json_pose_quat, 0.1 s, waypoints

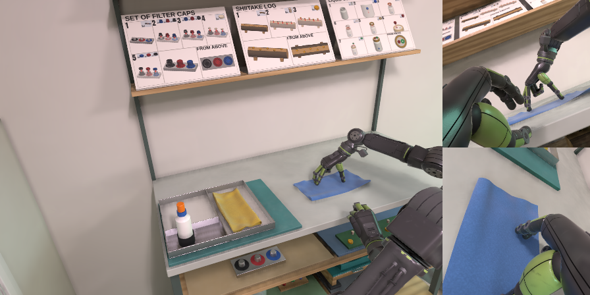R 631 -8 17, 0 1 -100, 32 95 1, 96, tips 15 -12 123, 24 105 125, 7 106 126, -10 40 66, -22 39 59. L 367 72 39, 80 -38 -46, -50 0 -87, 31, tips 15 -24 124, 24 -70 125, 6 -70 125, -10 -40 66, -21 -39 59. Base. Camera -248 731 699, 88 -26 -41, -32 -94 -9
{"right": {"position": [0.631, -0.008, 0.017], "rotation": [0.002, -0.162, -0.987, -0.006], "gripper": 0.096, "thumb": [0.015, -0.012, 0.123], "index": [0.024, 0.105, 0.125], "middle": [0.007, 0.106, 0.126], "ring": [-0.010, 0.040, 0.066], "little": [-0.022, 0.039, 0.059]}, "left": {"position": [0.367, 0.072, 0.039], "rotation": [0.227, -0.530, 0.671, -0.466], "gripper": 0.031, "thumb": [0.015, -0.024, 0.124], "index": [0.024, -0.070, 0.125], "middle": [0.006, -0.070, 0.125], "ring": [-0.010, -0.040, 0.066], "little": [-0.021, -0.039, 0.059]}, "base": [0.000, 0.000, 0.000]}

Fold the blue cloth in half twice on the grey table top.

{"right": {"position": [0.631, -0.009, 0.014], "rotation": [0.002, -0.164, -0.986, -0.005], "little": [-0.021, 0.039, 0.059]}, "left": {"position": [0.367, 0.072, 0.040], "rotation": [0.224, -0.532, 0.675, -0.460], "thumb": [0.015, -0.023, 0.124], "index": [0.023, -0.070, 0.125], "ring": [-0.010, -0.041, 0.065]}}
